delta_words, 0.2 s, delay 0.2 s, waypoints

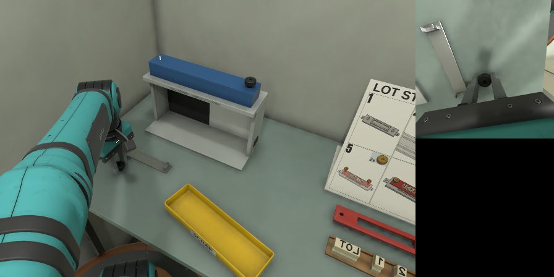R -235 607 518, 1 100 0, -48 0 -88, 27. Camera 627, 1 69 72, 100 -2 0

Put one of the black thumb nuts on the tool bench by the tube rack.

R down 3 close 10
